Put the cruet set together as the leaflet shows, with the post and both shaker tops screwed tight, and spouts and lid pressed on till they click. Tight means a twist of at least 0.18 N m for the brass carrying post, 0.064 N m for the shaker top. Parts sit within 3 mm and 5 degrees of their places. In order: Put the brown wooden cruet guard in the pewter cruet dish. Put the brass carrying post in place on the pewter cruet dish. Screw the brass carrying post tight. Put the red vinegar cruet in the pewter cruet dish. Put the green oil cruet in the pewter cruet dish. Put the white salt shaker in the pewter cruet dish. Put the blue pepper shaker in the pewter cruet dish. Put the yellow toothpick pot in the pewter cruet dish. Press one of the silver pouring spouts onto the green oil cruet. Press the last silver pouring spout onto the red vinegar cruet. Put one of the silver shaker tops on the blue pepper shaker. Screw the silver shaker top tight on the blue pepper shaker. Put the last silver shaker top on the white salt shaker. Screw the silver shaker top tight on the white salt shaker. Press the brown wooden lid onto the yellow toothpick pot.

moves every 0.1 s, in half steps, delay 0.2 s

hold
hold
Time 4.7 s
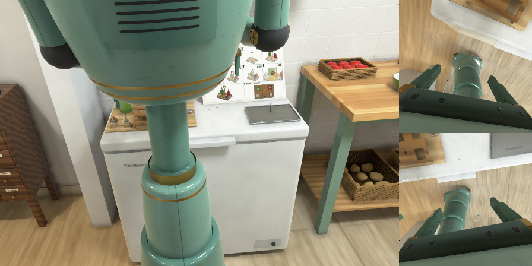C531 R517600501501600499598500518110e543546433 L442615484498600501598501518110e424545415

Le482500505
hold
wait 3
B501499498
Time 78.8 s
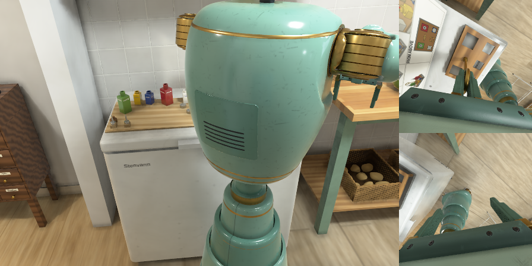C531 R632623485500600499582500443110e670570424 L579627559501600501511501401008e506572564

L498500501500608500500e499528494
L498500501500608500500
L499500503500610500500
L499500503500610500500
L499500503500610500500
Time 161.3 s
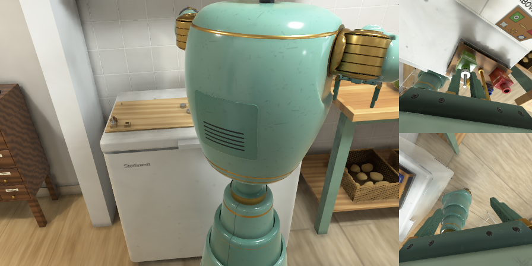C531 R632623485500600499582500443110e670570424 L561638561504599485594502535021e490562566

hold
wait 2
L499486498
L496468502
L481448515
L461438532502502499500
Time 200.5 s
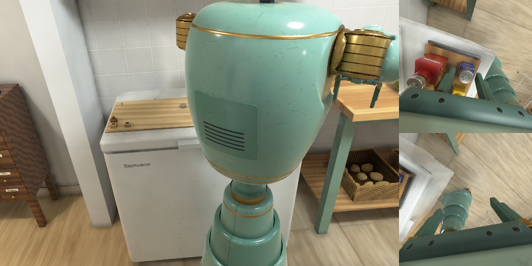C531 R632623485500600499582500443110e670571424 L598651546501600502537501407046e534565555

L499500498500422500500
L500498500500450500460
L498498501500474500460
L498500501500492500469
hold
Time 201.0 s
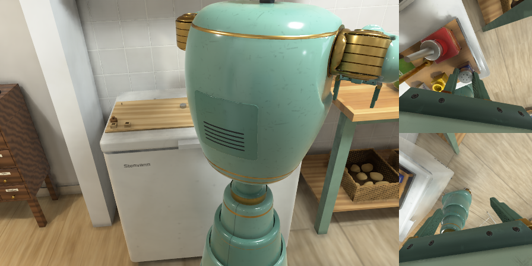C531 R632623485500600499582500443110e670571424 L598651546499600502584501446031e535562555

hold
L499500498502510499500e502494499
L497500499502522499500
L497500499500542500500
L497500499498562501500
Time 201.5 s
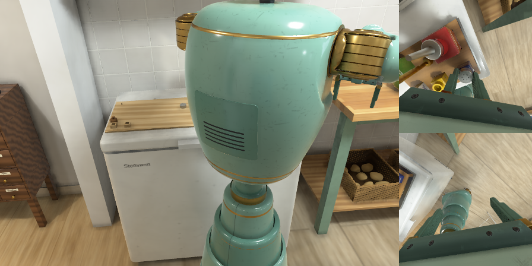C531 R632623485500600499582500443110e670571424 L598651545500600502582501442031e535561555

L497500499500580500500
L497500499500592500500
L497500499501596502500
L498500501501594502500
L498500501501588502500e497510499
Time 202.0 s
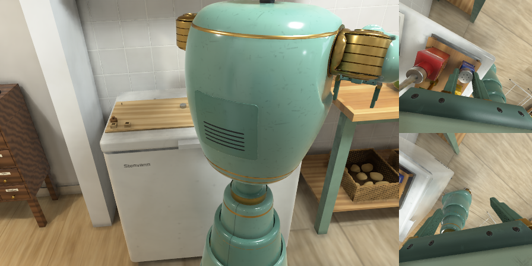C531 R632623485500600499582500443110e670571424 L598651545502600502525501403031e533565556

L498500501501576502500
L498500501500556500500
L498500501500536500500
L498500501500518500500
L500500500500508500500
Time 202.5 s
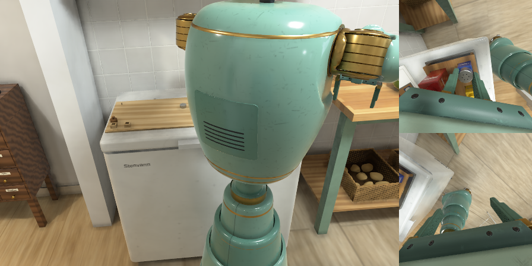C531 R632623485500600499582500443110e670571424 L598651545502600500457501409031e532568556

hold
hold
L500500500500502500514
L500500500502502499513
hold
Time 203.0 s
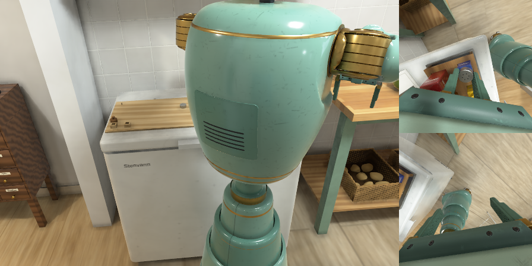C531 R632623485500600499582500443110e670571424 L598651545502600500455501411044e532569556

L499498498500500500500
hold
hold
L500486500
L500466500
L500434500
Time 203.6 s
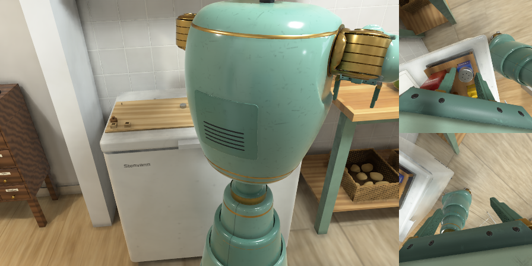C531 R632623485500600499582500443110e670571424 L598651545502600501454501411044e532569556

L500406500
L494394506
L484392517
L462392543498496501500
L436396568498494501500
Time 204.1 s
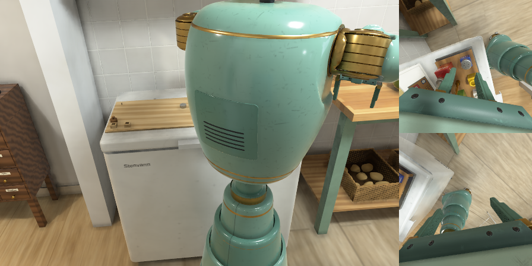C531 R632623485500600499582500443110e670571424 L598632546502600501454502411044e529557558

L411412584500492500500
L396436589501492502500e393460516
L386466583499492503500
L380486577499490503500
L376496569499490503500
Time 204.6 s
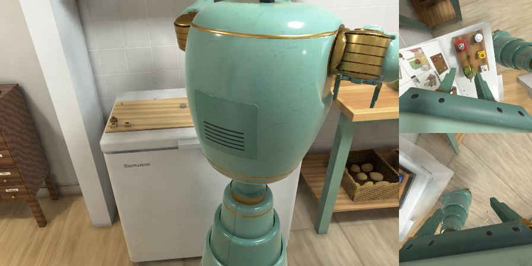C531 R632623486500600499582500443110e670571424 L579607564503600501459502409044e507542564

L374498561498492501500
L372500550500492500500
L371506539501490502500
L367526530499490503500
L365550522499492503500
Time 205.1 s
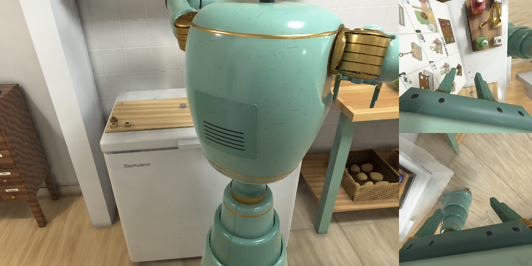C531 R632623486500600499582500443110e670571424 L546605582503600501467502406044e476545563

L367580510501492502500
L369600502501490502500
L375606494500490500500
L382604486500492500500
L387604479501492502500
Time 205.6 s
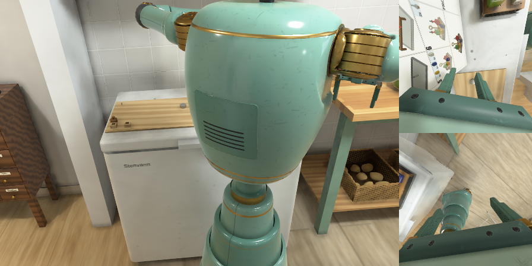C531 R632623486500600499582500443110e670571424 L510622587502600501475501403044e448555550

L393602473501492502500
L414590471500494500500
L438574474500496500500
L465552485
L485534492502498499500
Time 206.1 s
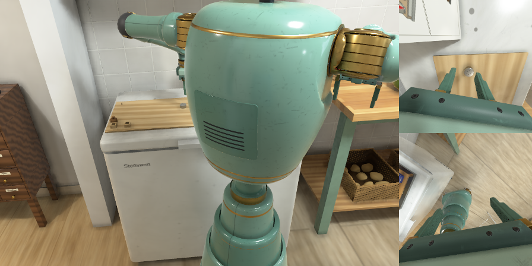C531 R632623485500600499582500443110e670571424 L480652580502600500483501402044e434560537

L495518496
L499508498
hold
hold
hold
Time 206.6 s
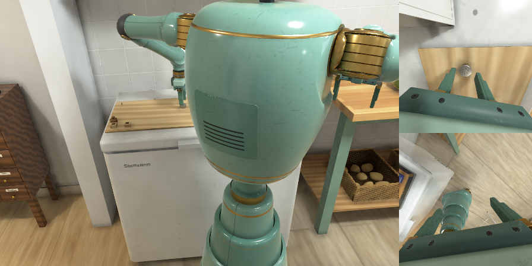C531 R632623485500600499582500443110e670571424 L476659579502600501484501401044e435561538

hold
hold
hold
L501500502
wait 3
L499506498
L499514498
L500522500
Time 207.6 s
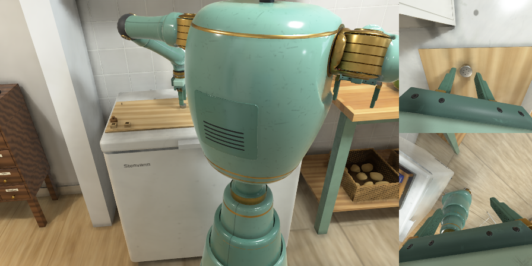C531 R632623485500600499582500443110e670571424 L477659579502600501484502401044e435561538

L500526500
L500520500
L500510500
hold
hold
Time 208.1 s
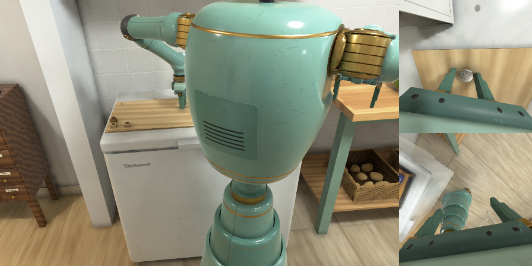C531 R632623486500600499582500443110e670571424 L477665579502600501484501401044e437562540

L499500498500500500460
L499500498500500500460
L500498500500500500460
hold
L500496500
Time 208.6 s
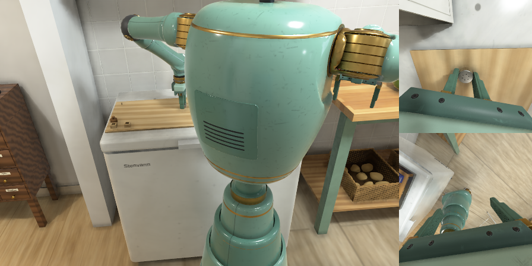C531 R632623485500600499582500443110e670571424 L476665579502600501484501401031e438562541

L499486498
L499472498
L499464498
L502466499
L502478499
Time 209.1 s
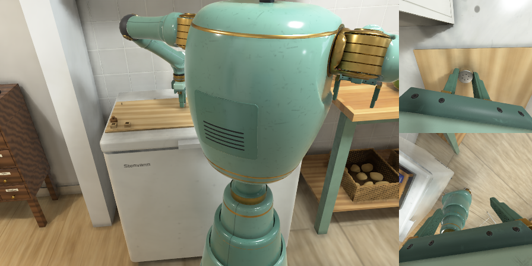C531 R632623486500600499582500443110e670571424 L476662579502600501484502401031e436561539

hold
hold
hold
L508494498500494500500
L521486498500486500500
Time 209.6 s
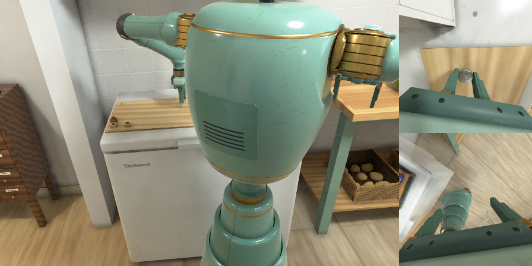C531 R632623486500600499582500443110e670571424 L477657579502600501484501401031e434560537

L553472490500470500500
L584458480500454500500
L608452474498440501500
L624450468498430501500
L629452461500426500500e563494559
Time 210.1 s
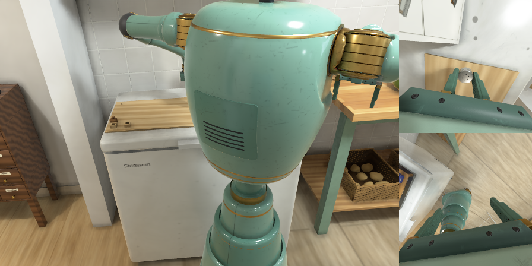C531 R632623485500600499582500443110e670571424 L491650576502600502512502401031e436560539

L629454454499424498500
L629456449499424498500
L631464444499422498500
L625480440500422500500
L616492438499424498500
